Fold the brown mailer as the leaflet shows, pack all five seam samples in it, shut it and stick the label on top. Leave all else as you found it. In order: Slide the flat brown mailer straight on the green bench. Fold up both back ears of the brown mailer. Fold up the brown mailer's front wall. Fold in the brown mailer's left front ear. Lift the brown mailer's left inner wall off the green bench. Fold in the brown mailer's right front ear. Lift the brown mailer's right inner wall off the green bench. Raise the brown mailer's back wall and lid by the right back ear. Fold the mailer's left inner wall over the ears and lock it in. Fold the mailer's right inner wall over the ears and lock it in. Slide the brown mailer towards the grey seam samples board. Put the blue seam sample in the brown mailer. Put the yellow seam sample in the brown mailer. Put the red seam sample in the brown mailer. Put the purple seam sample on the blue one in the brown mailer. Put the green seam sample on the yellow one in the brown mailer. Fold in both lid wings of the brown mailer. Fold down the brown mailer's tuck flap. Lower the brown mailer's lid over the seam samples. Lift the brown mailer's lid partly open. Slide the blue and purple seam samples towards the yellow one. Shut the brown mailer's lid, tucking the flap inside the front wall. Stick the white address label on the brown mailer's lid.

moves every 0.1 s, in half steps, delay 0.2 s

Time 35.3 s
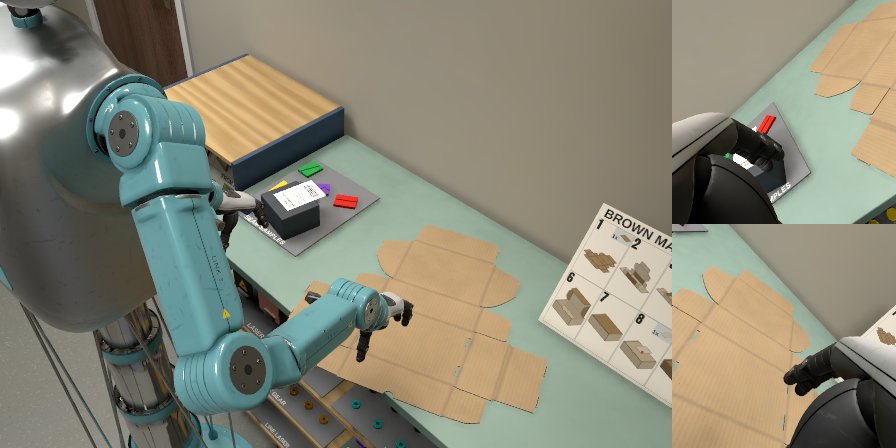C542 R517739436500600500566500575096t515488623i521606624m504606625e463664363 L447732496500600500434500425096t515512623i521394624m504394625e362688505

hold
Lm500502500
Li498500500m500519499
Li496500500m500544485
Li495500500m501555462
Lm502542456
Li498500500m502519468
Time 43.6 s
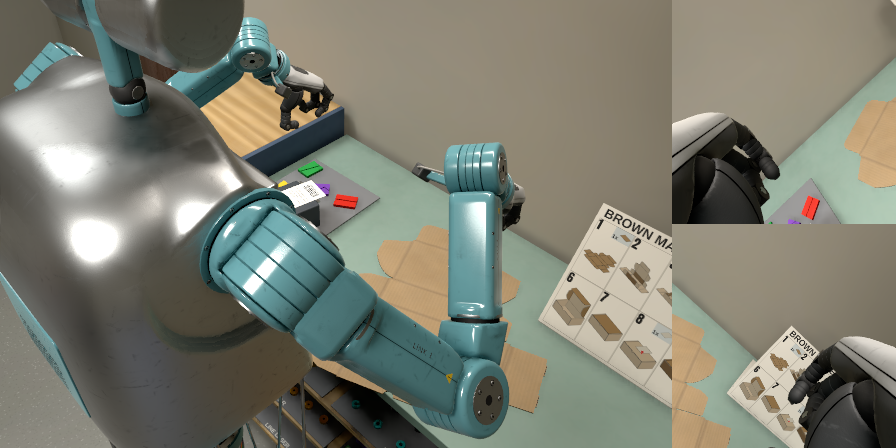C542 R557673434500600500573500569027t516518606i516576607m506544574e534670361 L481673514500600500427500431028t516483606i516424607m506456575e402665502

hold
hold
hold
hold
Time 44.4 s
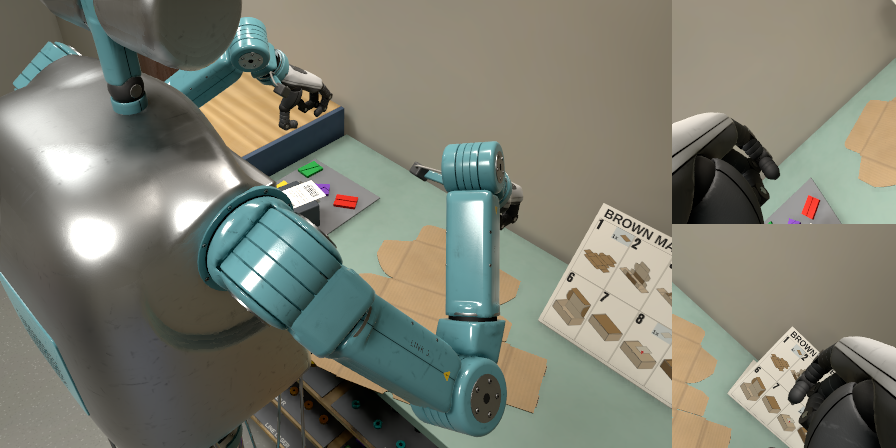C542 R557674434500600500573500569027t516518606i516576607m506544574e534671361 L481674514500600500427500431028t516483606i516424607m506456575e402666501

R498532501e500536503 L500532500e503536498
R500540500e498540501 L500540500e502542496
R500548500e498544497 L500548500e498546497
R500552500e496546495 L500552500e496548495
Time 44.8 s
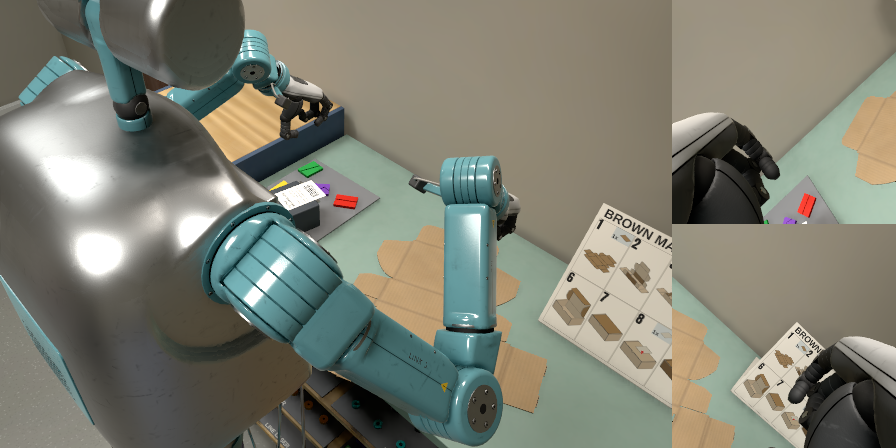C542 R557681434500600500573500569027t516518606i516576607m506544574e533678361 L481681514500600500428500431028t516483606i516424607m506456575e403673501

R500548500e498546497 L500550500e498546497
R500542500e500544500 L500542500e502544499
R500540500e501542502 L500540500e503544500
R500542500e501542502 L500540500e503544500
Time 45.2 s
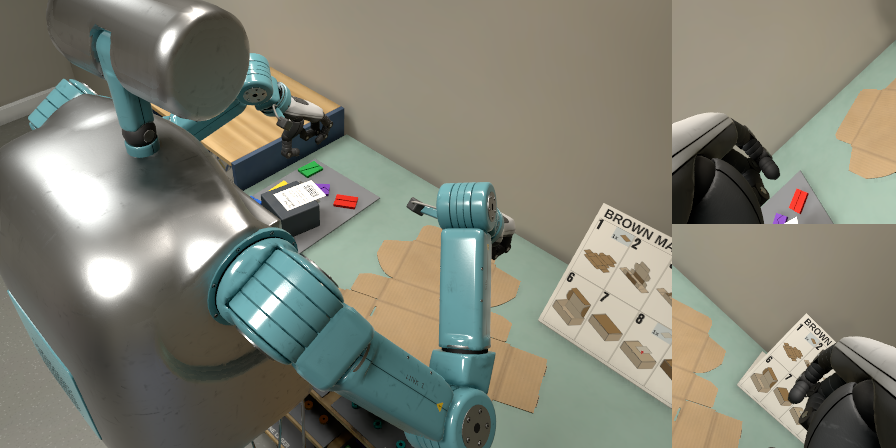C542 R557691434500600500573500569027t516518606i516576607m506544574e533688360 L481692514500600500427500431028t516483606i516424607m506456575e402683500

R500542500e500544503 L500542500e502544499
R500540500e500542503 L500540500e503542500
R500542500e501542502 L500542500e500542500
R500542500e501542502 L500540500e501542502
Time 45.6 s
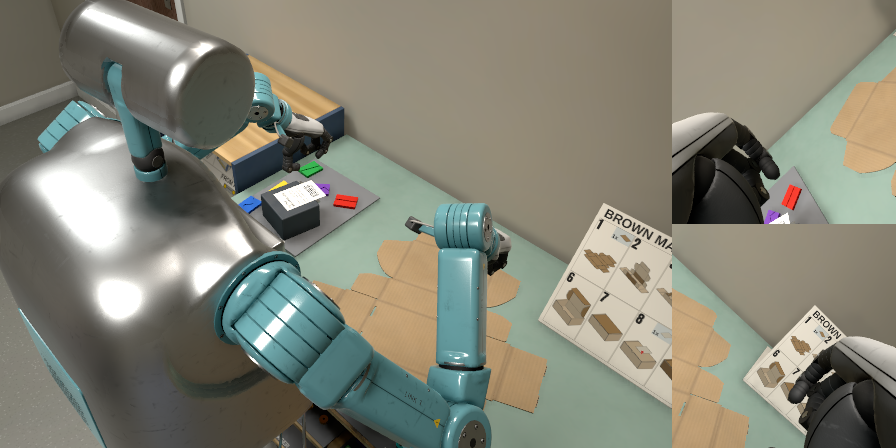C542 R557701434500600500573500569027t516518606i516576607m506544574e533698361 L481701514500600500427500431028t516483606i516424607m506456575e403693500

R500540500e502542503 L500540500e504544502
R501542502e502544503 L501542502e503544500
R500546500e501544502 L501546502e502546499
R500544500e501544502 L500542500e503544500
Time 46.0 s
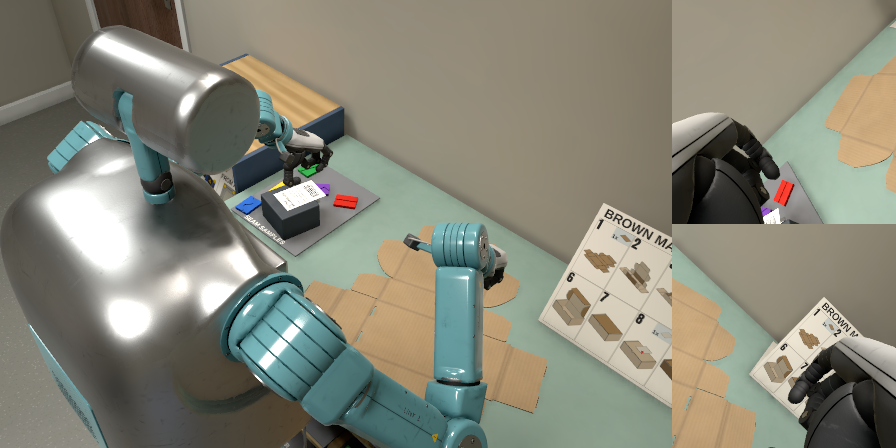C542 R557710434500600500573500569027t516518606i516576607m506544574e533707361 L481710514500600500427500431028t516483606i516424607m506456575e403702500

R500542500e501544502 L499542498e503544500
R500540500e502542503 L500542500e504544502
R500542500e502544503 L500544500e504544502
R500542500e502544503 L500542500e504544502
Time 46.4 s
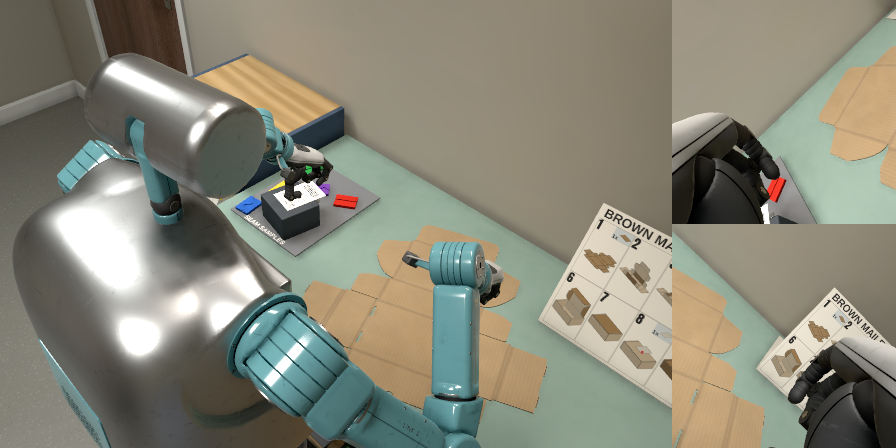C542 R557719434500600500573500569027t516518606i516576607m506544574e534717361 L481719514500600500427500431028t516483606i516424607m506456575e403712500

R500542500e502544503 L500542500e504544502
R500542500e502544503 L500542500e504544502
R500544500e502544503 L500542500e504544502
R500540500e504544505 L500540500e505544503
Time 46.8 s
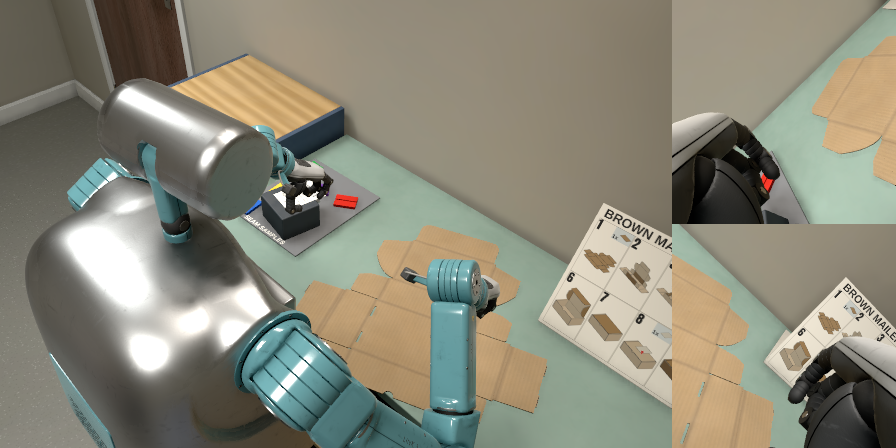C542 R557728434500600500573500569027t516518606i516576607m506544574e534726362 L481728514500600500427500431028t516483606i516424607m506456575e404722501

R500542500e504544505 L500542500e504546502
R500542500e502544503 L500542500e504546502
R500542500e504544502 L500542500e504544502
R500540500e505544503 L500540500e505544503
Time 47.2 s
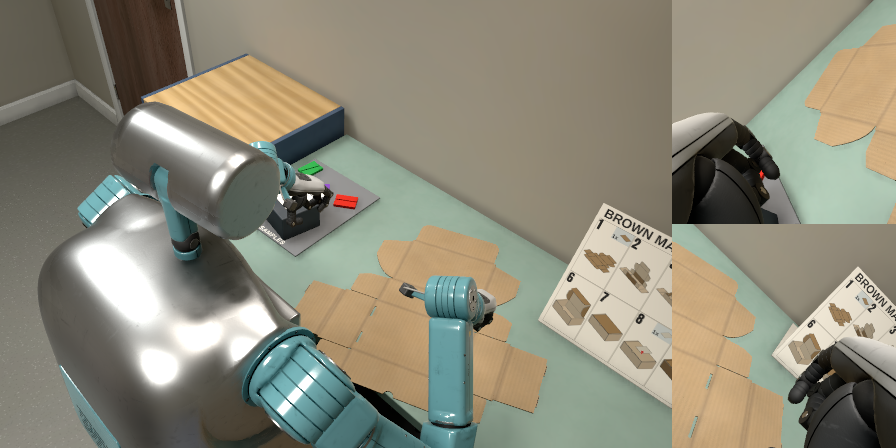C542 R557737434500600500573500569027t516518606i516576607m506544574e535736362 L481738514500600500427500431028t516483606i516424607m506456575e404732501

R500536500e506544508 L500536500e507544505
R500528500e509540511 L500528500e512542509
R500520500e507528509 L500520500e509530505
Re502514503 L500512500e506516501
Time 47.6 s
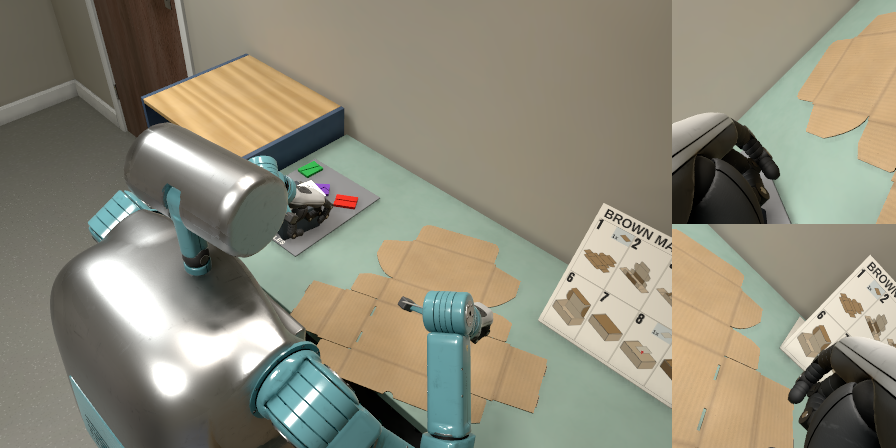C542 R557745434500600500573500569027t516518606i516576607m506544574e536745364 L481745514500600500427500431028t516483606i516424607m506456575e406742502

hold
hold
hold
L500502500
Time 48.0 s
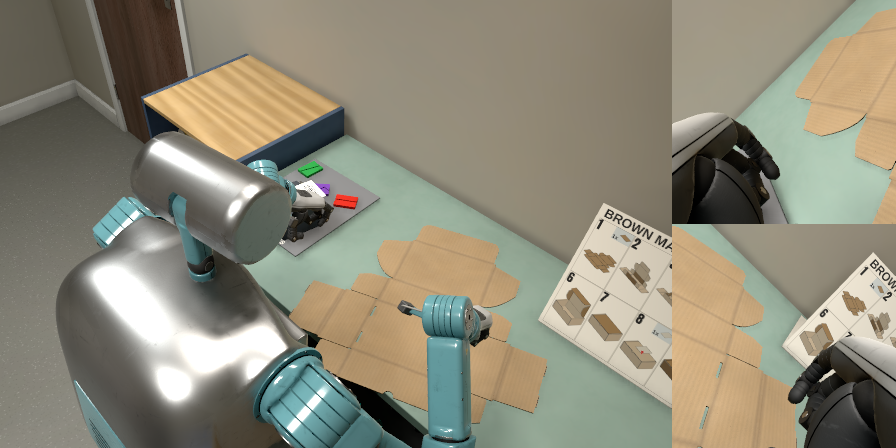C542 R557746434500600500573500569027t516518606i516576607m506544574e537747364 L481746514500600500427500431028t516483606i516424607m506456575e407744502

hold
R509510508498496501500 L502508486502506499500
R535528528497488502500 L507528454502520496500
R556544545495482504500 L512544425502530493500
R563548552495480504500 L513548413504534492500
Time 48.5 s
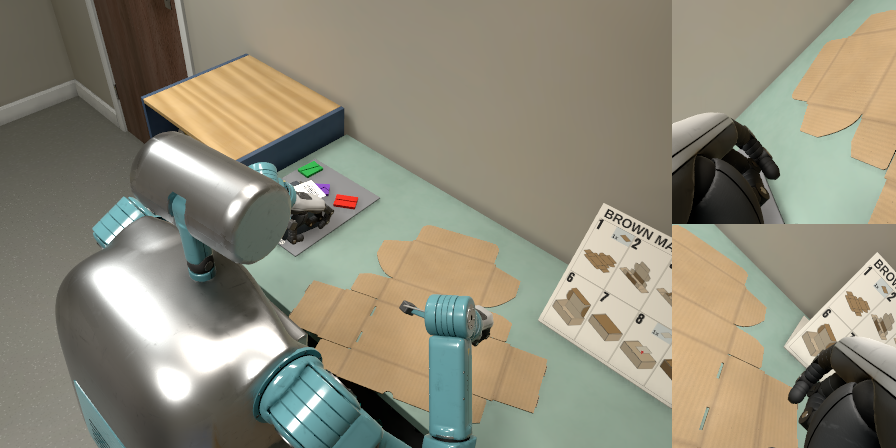C542 R560749437499600499570502572027t516517606i516576607m506544574e537747365 L482749510501600501423502436028t516483606i516424607m506456575e405745501

R565548553495480504500 L513548413503536490500
R565548553495480504500 L512548415503536490500
R565550553495478504500 L512548415503536490500
R565550553495478504500 L513548413503536490500
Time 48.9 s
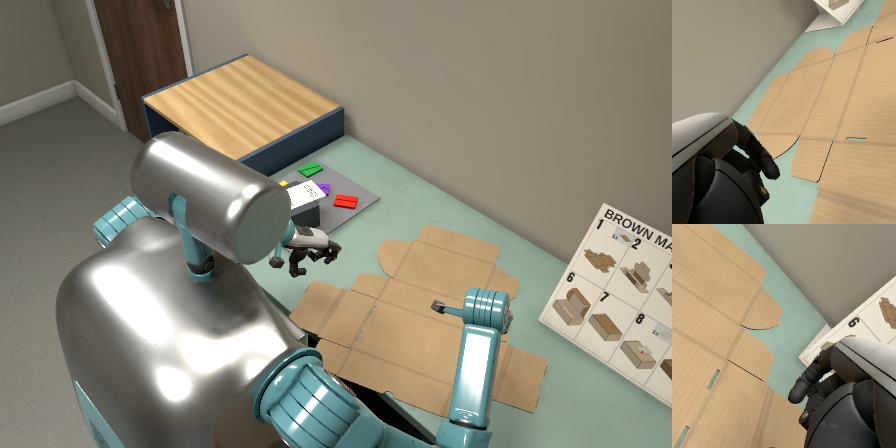C542 R574759448496600493558508581028t516517606i516576607m506544574e541743371 L485759491508600503409509458028t516483606i516424607m506456575e397750493

R565548553495480504500 L515550415503536490500
R565548553494480502500 L513550416503536490500
R554540546496482501500 L510540429502530493500
R530522525500490500500 L505522461502516496500
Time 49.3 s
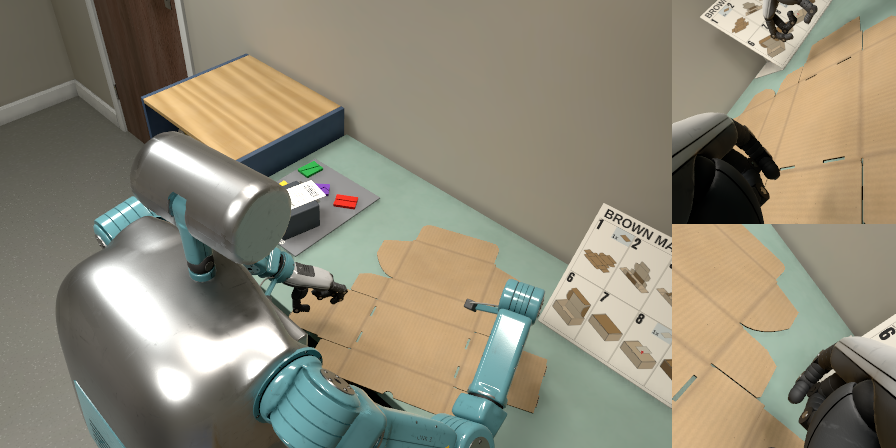C542 R587770459494599487544514589028t516517606i516576607m506544574e545735383 L488770472515599502402516484028t516483606i516424607m506456575e392753486

hold
hold
hold
R500522503 L503522508498496501500
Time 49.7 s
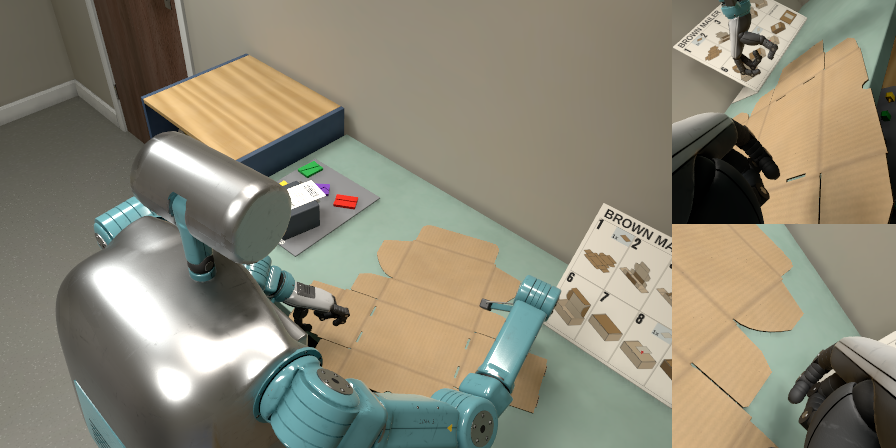C542 R591773462494599487540514590028t516517606i516576607m506544574e546732388 L489772467517598502402518492028t516483606i516424607m506456575e391754484

R497544505 L505544513500492500500
R495550507500502500500 L505548513500492500500
R497542505 L504540512500494500500
R498532501 L503526508
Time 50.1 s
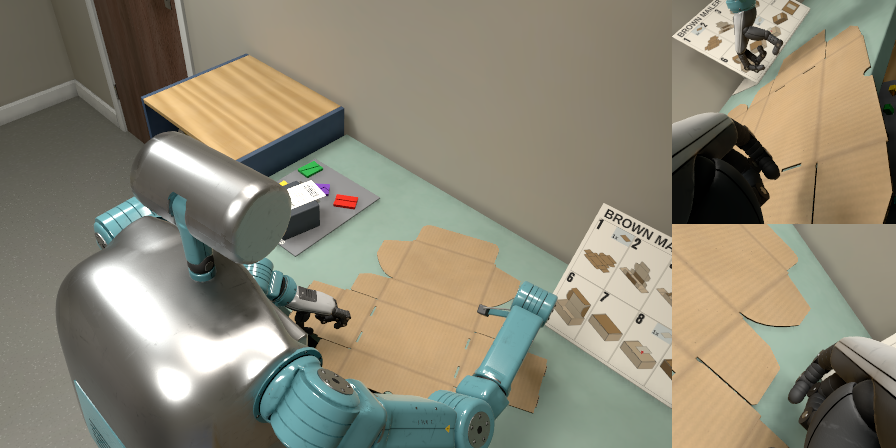C542 R591780463494599487541514590028t516517606i516576607m506544574e544734388 L490780469517599502402517487028t516483606i516424607m506456575e389754482

R499524498 L502516503500498500500
R499520498 L501510502500498500500
R498516501 L500510500500498500500
R498510501
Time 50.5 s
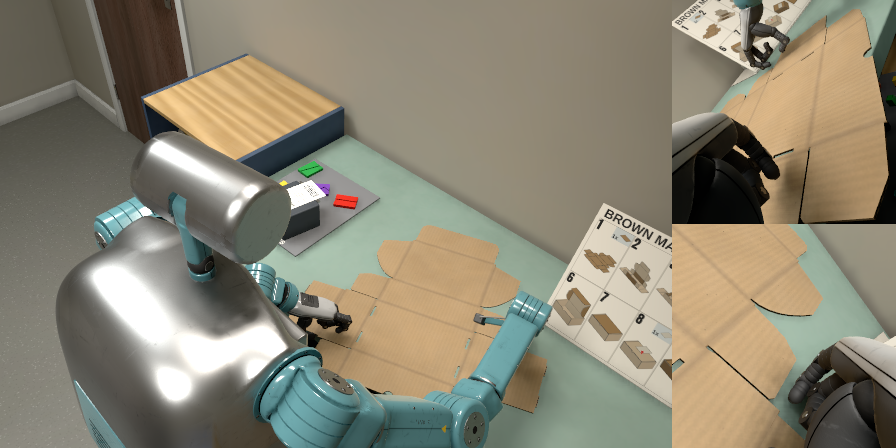C542 R590786463494599487541514590028t516517606i516576607m506544574e543735389 L490784470517599503403517485028t516483606i516424607m506456575e389755481

hold
hold
Ri500501501
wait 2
L500498500
hold
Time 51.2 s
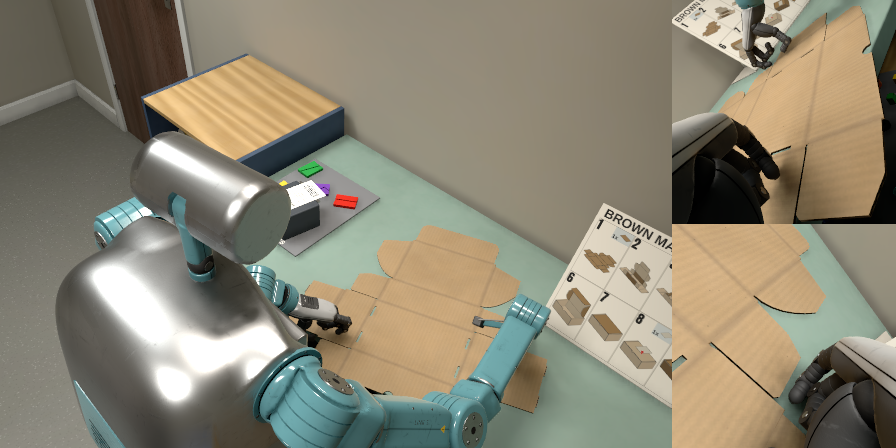C542 R590786463494599488541514590027t516517606i516576607m506544574e543736389 L490785470517599503403517485028t516483606i516424607m506456575e388755480

Ri500502502
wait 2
R493504495i499502501 L505506503500496500500
R488506491 L509512508500494500500
R481506489498502501500 L508510514500494500500
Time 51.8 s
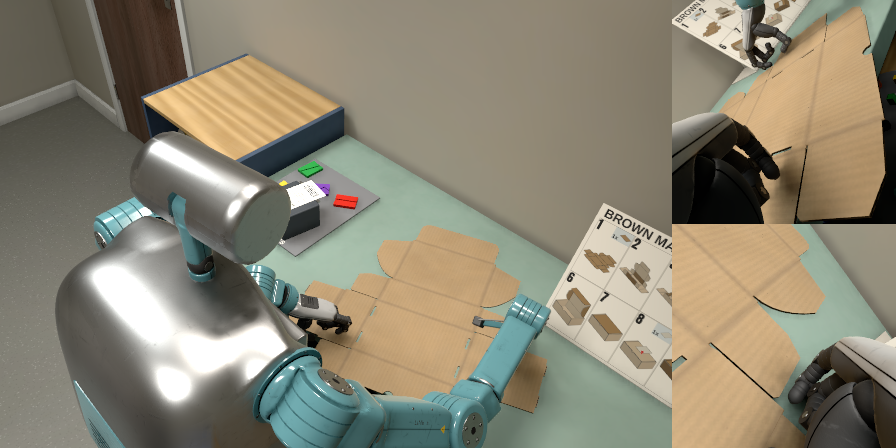C542 R590786463495599488541513590027t516517606i516576608m506544574e543736388 L490784470517599503403517485028t516483606i516424607m506456575e389755480

R480506488498504501500 L503504520500494500500
R480506488498508501500 L497500525500492500500
R477506487498510501500i500500501 L492500529500492500500
R476506488498510501500i500499501 L490500533500492500500
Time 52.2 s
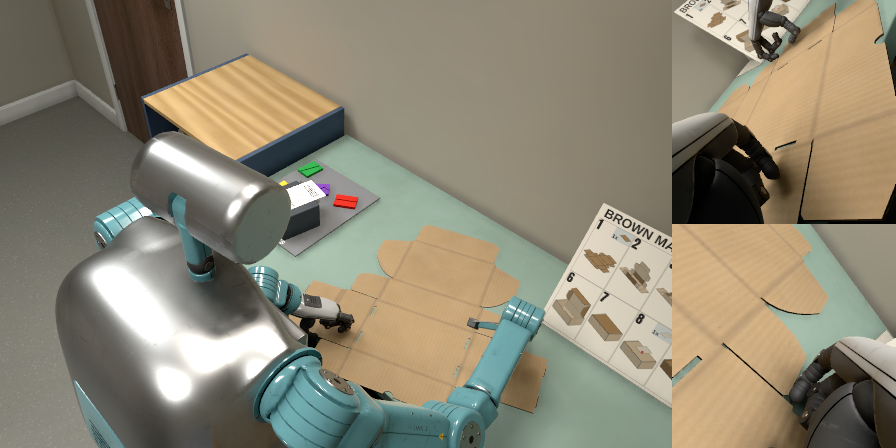C542 R587786461494599488543513589028t516517606i516578608m506544574e541739384 L491786474517599504404517480028t516483607i516424607m506456575e389755480

R476506488498512501500 L488500537500490500500t500499500
R472506487497514502500 L485502540500490500500
R468508485497514502500i500498500 L483502544500490500500
R468506485498516501500i500498500 L485502545500488500500
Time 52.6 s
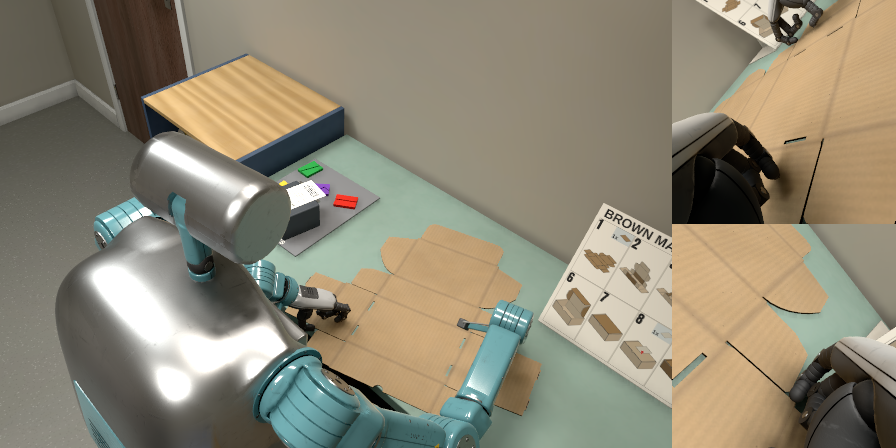C542 R582786459493599489551513585028t516517606i516578608m506544574e538743381 L489786481517599505405517473028t516483607i516424607m506456575e386753482

R468506485498516501500 L486504547500488500500
R465506484497516502500 L485504550500488500500
R463506486497516502500i500498500 L485504550500488500500e487486515
R465506487498516501500 L489504544502488499500e490488513
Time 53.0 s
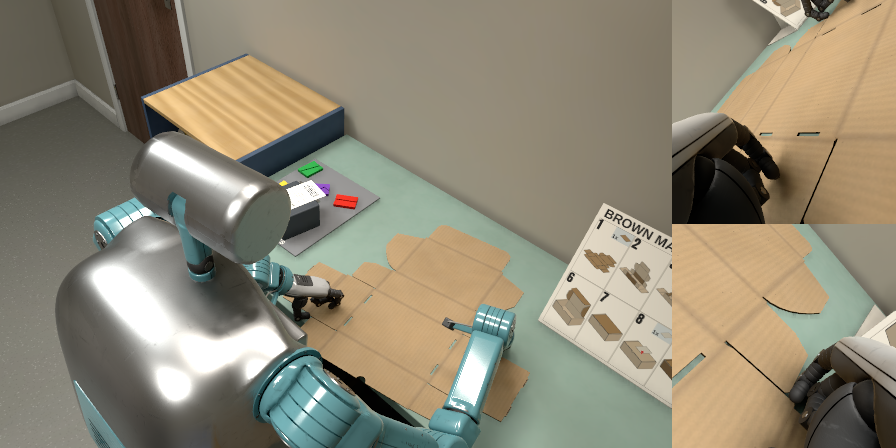C542 R576786456492599490561513578028t516517606i516577608m506544574e534747377 L485786491516599506408517466027t516482607i516424607m506456575e382751485

R467506490498514501500 L491504540502490499500e492492509
R470504491498512501500i500499501 L490504536500490500500
R474504493498512501500 L492500532500490500500
R488502497 L493484526500486503500
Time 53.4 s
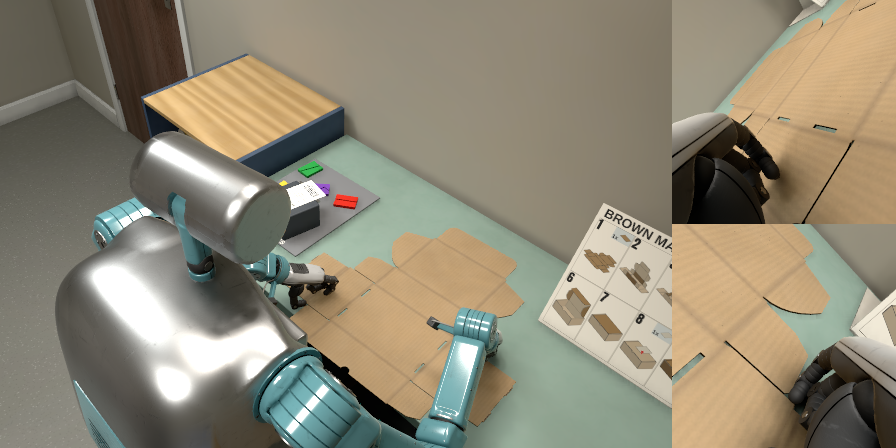C542 R569786454491599491569513571027t516517606i516576607m506544574e530751375 L483786500516598507411518458027t516482606i516424607m506456575e381749487

R502502499i500500501 L498470524497480505500
R507502499i500501501 L525474539491480512500
R507500499 L549486556486482518500
R508500501 L562494566484482522500
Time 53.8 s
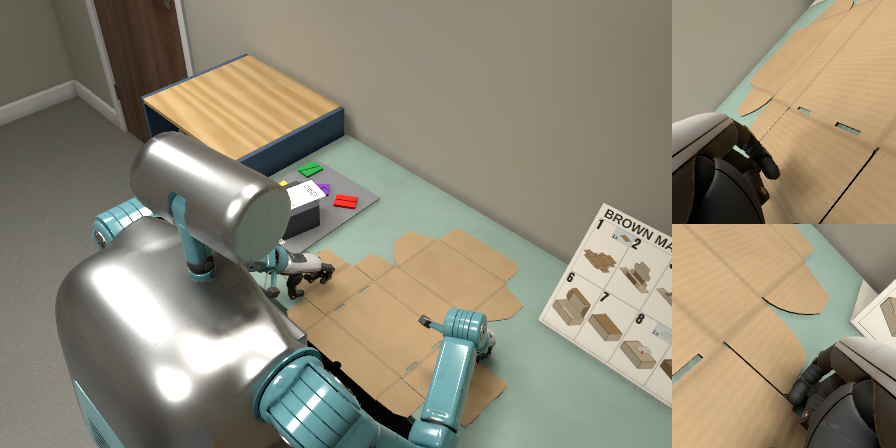C542 R567786453490599491572513568027t516517606i516574608m506544574e529751375 L482782506512599507416514447027t516482607i516424607m506456575e386750489

Ri499503500 L563496568484482522500
R504500499 L559498563485484520500
R504500499 L554502556488486517500
R506502501 L536514536493492511500
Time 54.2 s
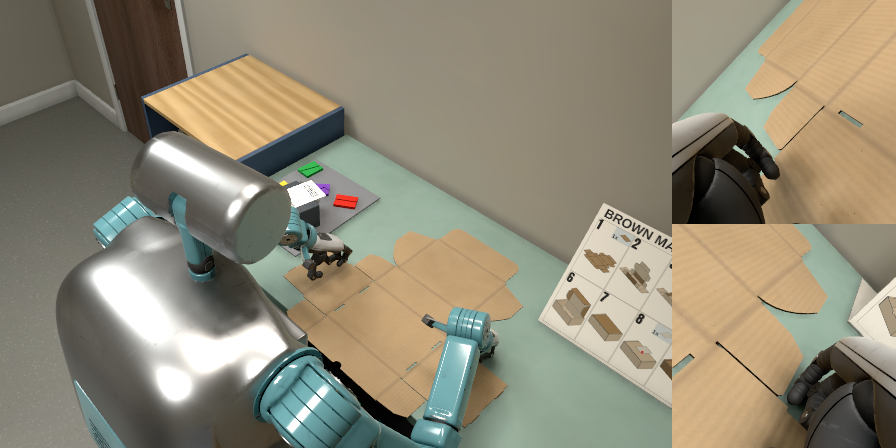C542 R569786453490599491572514568027t516517606i516576608m506544574e530751375 L494781520496600496423494436027t516482607i516424607m506456575e410748497

R503504500 L517526515
R500506500 L504528502
R500508500 L502522499
L500514500
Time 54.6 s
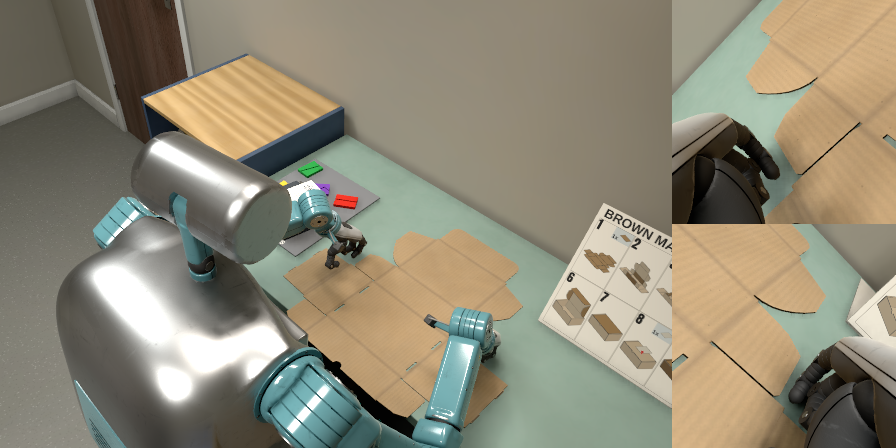C542 R570786453490599491572514568028t516517606i516577607m506544574e530751375 L501785526490599490427486433027t516482607i516424607m506456575e418747497

hold
L499502498500498500500i500499501
hold
hold
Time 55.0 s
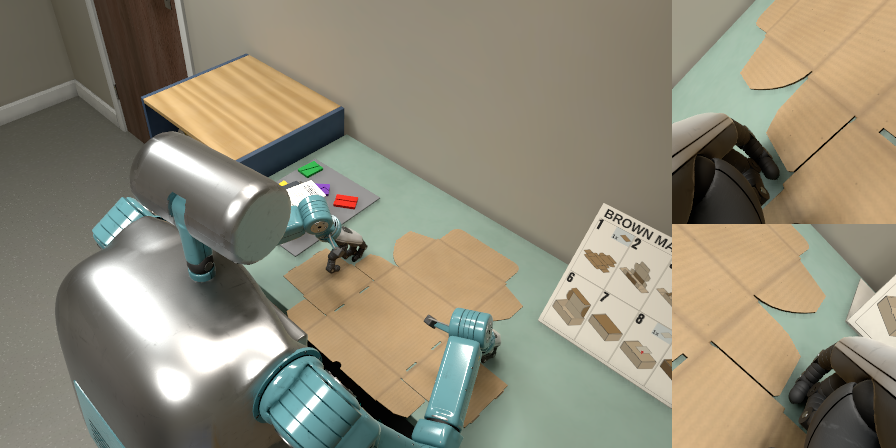C542 R570786453490599491572513568027t516517606i516576607m506544574e530751375 L501787526490599491427487433027t516482607i516424607m506456575e418747497

R491504502i499502502 L499502493
R482504504 L499500486i499499501
R478504497 L494500482
R477504487 L488502484
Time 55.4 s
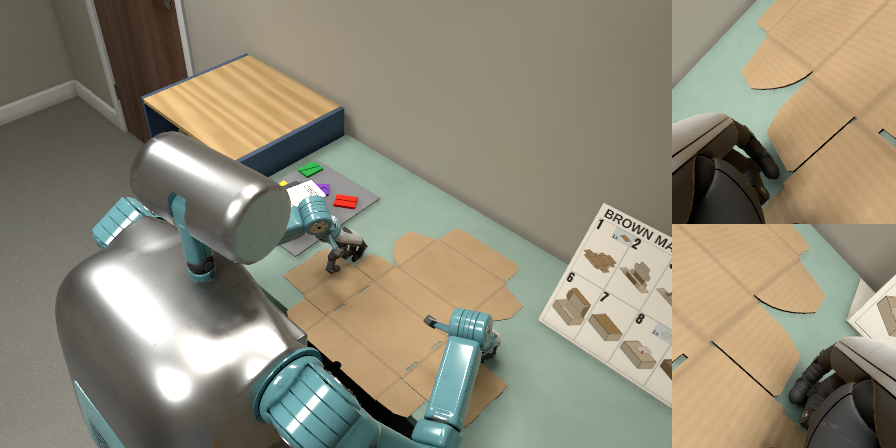C542 R569786454490599491572513568028t516517606i516577607m506544574e530751375 L501786525490599491428487432027t516482607i516424607m506456575e418748496

R482506484 L486502485i500500501
R487506487 L489502489
R491506492i500500501
hold
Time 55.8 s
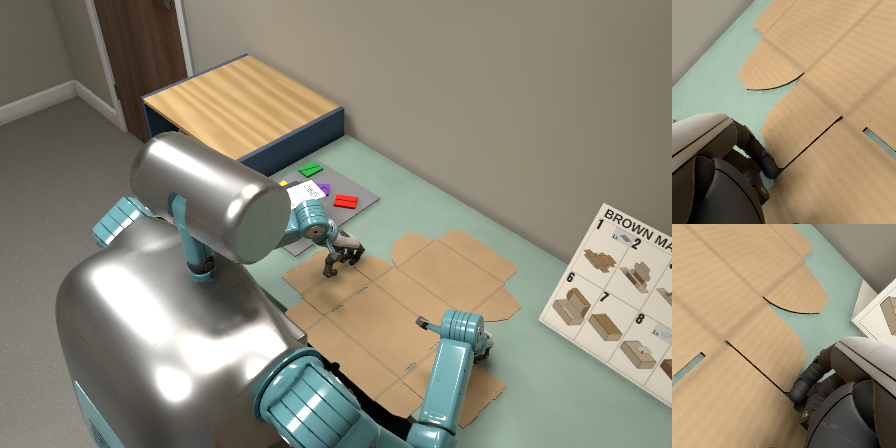C542 R565786452491599491572513568028t516517606i516578608m506544574e528752373 L498786522491599491428487432028t516482607i516423608m506456575e415749495

Ri500499501 L499504498i500501500
hold
R502504496i500499500 L497500502
R516494482500494500500i500499500 L485490520500506500500
R535482467502490499500 L471478538503510498500
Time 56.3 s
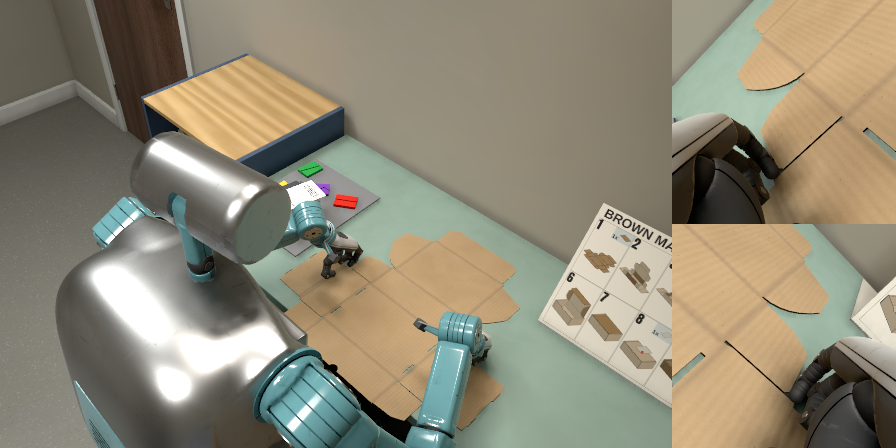C542 R565786451490599491572513568028t516517606i516577608m506544574e528753372 L498786522490599491428487432027t516482607i516423608m506456575e415749495

R543472467503486498500 L468472543503514495500
R539474475505482496500 L474474538503516495500
R523484494506476498500 L493484526501522494500
R510494513507470499500 L513494510501530492500
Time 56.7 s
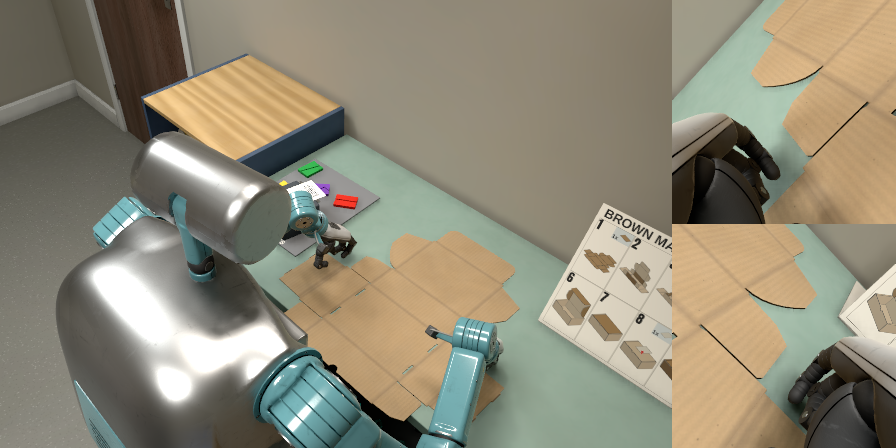C542 R572782445493599492566511574028t516517606i516577608m506544574e533750366 L492782529492599493422489438027t516482607i516424608m506456575e408746500

R503500523509466498500 L524498502501536492500
R500500526509464498500 L524500499501536492500
R500500526509464498500 L524500499501536492500
R501500524509464498500 L526500500503536490500
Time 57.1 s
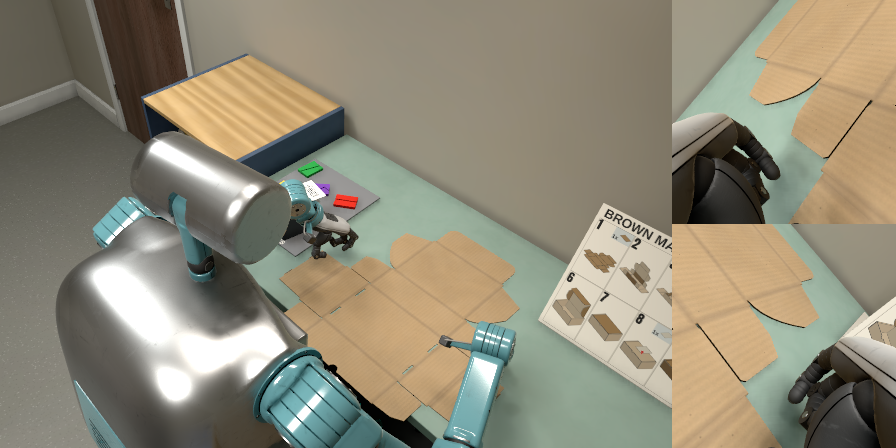C542 R574781448495600496548506588028t516517606i516577608m506544574e536747365 L495780531496600496410494458027t516482607i516424608m506456575e407743503

R501500524509464498500 L527500499503536490500
R500500526509464498500 L527500499500536490500
R500500526509464498500 L524500499500536490500
R501500527509464498500 L526500500501536492500
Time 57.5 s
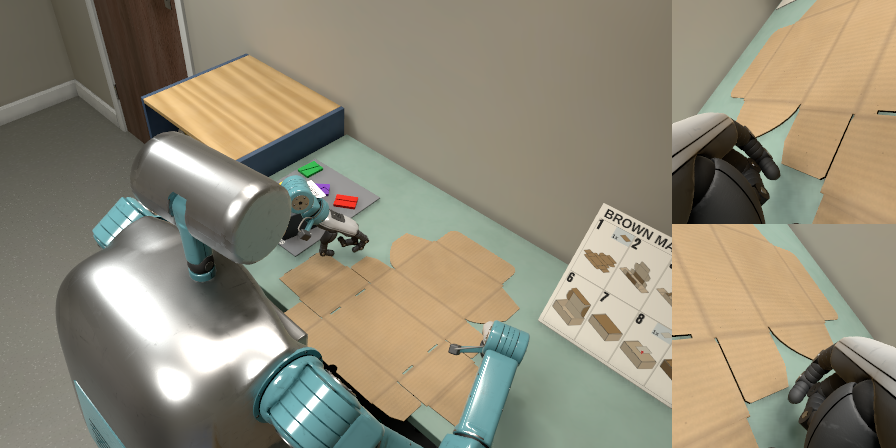C542 R574781454497600501522499597028t516517606i516577608m506544574e539745368 L501780531502600497401501484027t516482607i516424608m506456575e411741505

R501500524509464498500 L526500500501536492500
R501500524509464498500 L526500497501536492500
R501500524509464498500 L524502499501536492500
R500502526509466498500 L526502500501534492500
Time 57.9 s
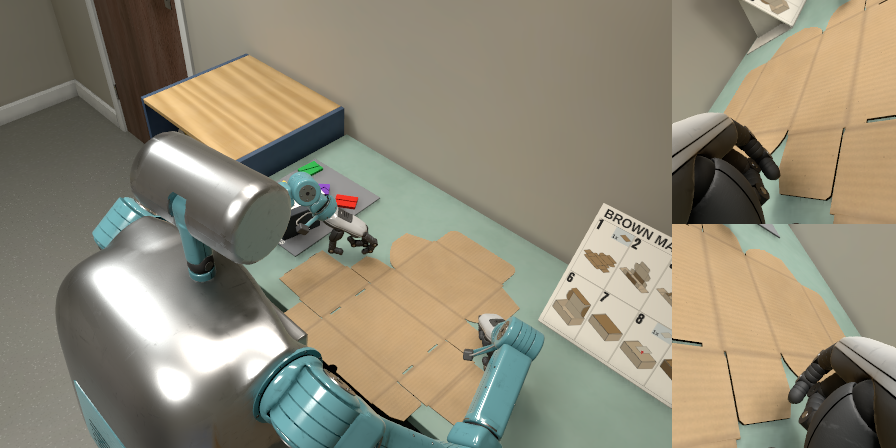C542 R574781459498600507495493600028t516517606i516577608m506544574e542741373 L507780531507600496401508511027t516482607i516424608m506456575e417738507

R500508523507468499500 L523506500501530492500
R500514520506474501500 L520512497502526493500
R498526514504482499500 L513526497502520496500
R495534509502488499500 L509534495500512500500
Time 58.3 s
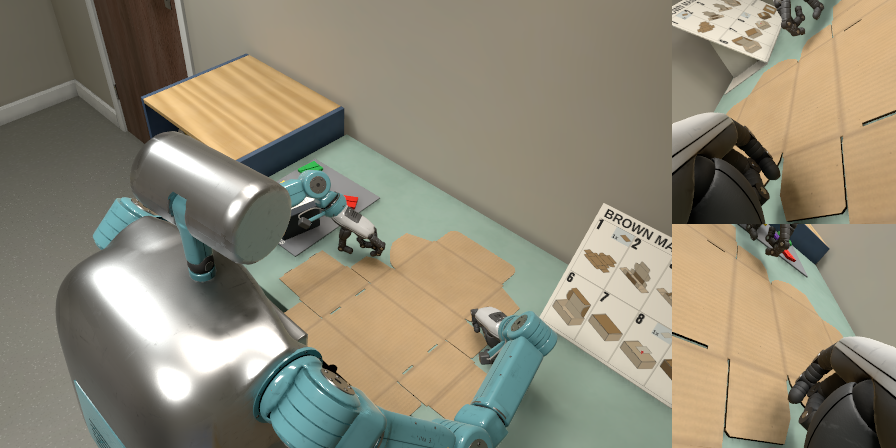C542 R574782465496599512471487595028t516517606i516577608m506544574e544737382 L512781531512599495407513534027t516482607i516424608m506456575e426735507

R493524508 L509524493500504500500
R491508512 L509510493
R489506511 L510504490
R490504510 L510502490
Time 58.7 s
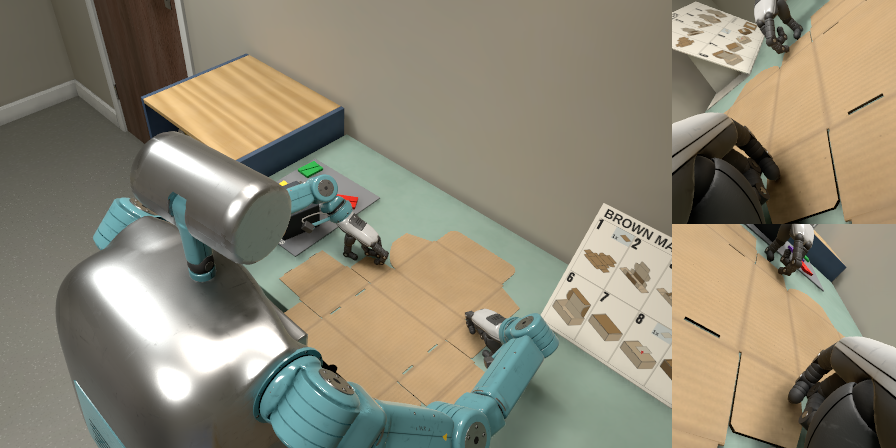C542 R573786467495599513464486592027t516518606i516577608m506544574e543737385 L515786529513599494410514541027t516482607i516424608m506456575e430735506

R492496506 L508494491
R492486506 L508484491
R492474509t502501500 L508472491
R489464511t502502499 L509464488
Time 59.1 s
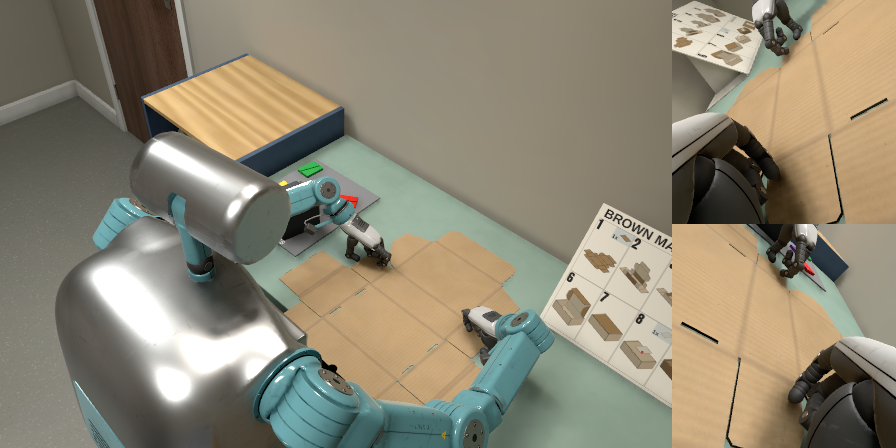C542 R572786468496599512464487592029t515516607i516577608m506544574e543737385 L516786528512599495410513541029t515484608i516424608m506456575e430735506

R484458518 L516458482t502497498
R477456523t503503498 L521456476
R469460532501502502500t503504498 L529460469
R466472537501504502500t503504498 L536472464497496500500t503497498
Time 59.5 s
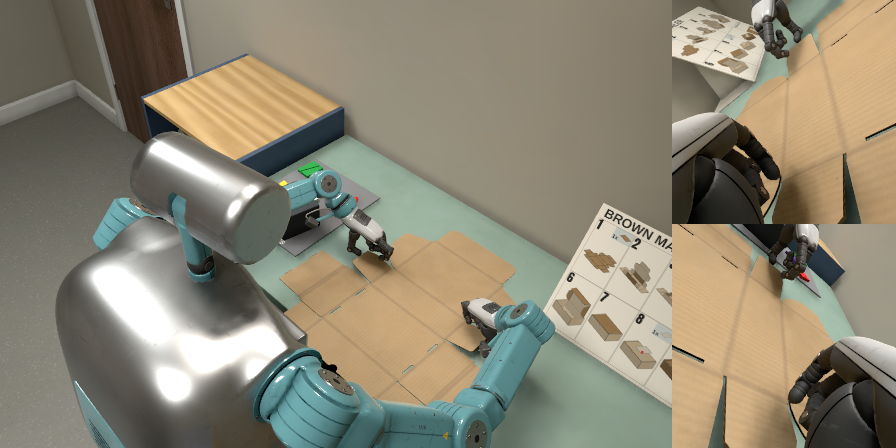C542 R571778470496599513464487592030t515515608i516577608m506544574e544736385 L517777527513599495410513541029t514484607i516424608m506456575e430734507

R462492545502514503500t503504498 L542492462496486498500
R463514550505522503500 L544512463496478495500
R463528550508526504500 L544524463497476492500
R467536546509524505500t500498501 L543534464495476491500
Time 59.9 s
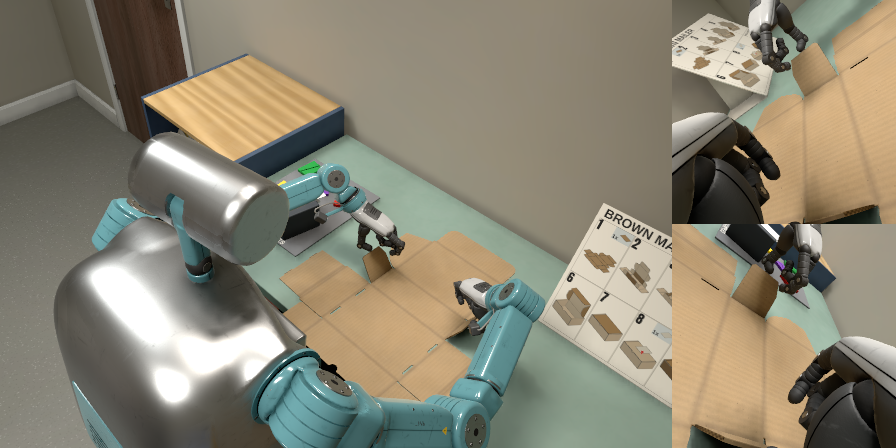C542 R564769477496599515470485594025t518520605i516577608m506544574e542736388 L524769520514599495408515535024t517480605i516424608m506456575e432734505

R470536543514524505500t499495502 L539540469496476488500t500506502
R470516539518522501500t498497501 L537518466496478482500t499504501e495528471
R473524527516520500500t498497501e473524491 L525522470498480484500
R483534521514520502500e482518486 L521534481499482486500t499502500
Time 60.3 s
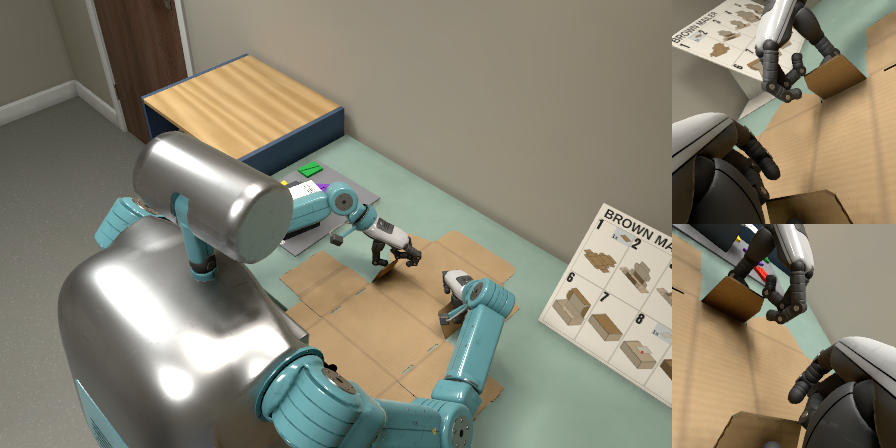C542 R558775488497597523487477597026t518519606i516577608m506544574e535743389 L534775513522597496404523518026t518481606i516424608m506456575e433741499

R493536513513518500500e482518484 L514538492499482488500
R497530505510514500500 L506530498499484488500
R498518501507508499500 L500516500
R500508500503504500500
